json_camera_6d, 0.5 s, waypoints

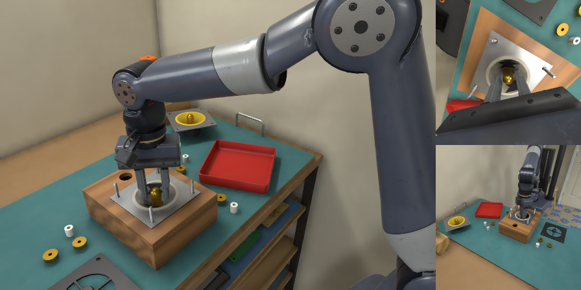R -125 93 638, 0 85 52, -100 5 -7, 31. Camera 511, 0 -85 -53
{"arm": {"position": [-0.125, 0.093, 0.638], "rotation": [0.086, 0.521, -0.849, -0.996, 0.048, -0.072], "gripper": 0.031}}

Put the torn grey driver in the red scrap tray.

{"arm": {"position": [-0.125, 0.093, 0.638], "rotation": [0.086, 0.521, -0.849, -0.996, 0.048, -0.072], "gripper": 0.000}}
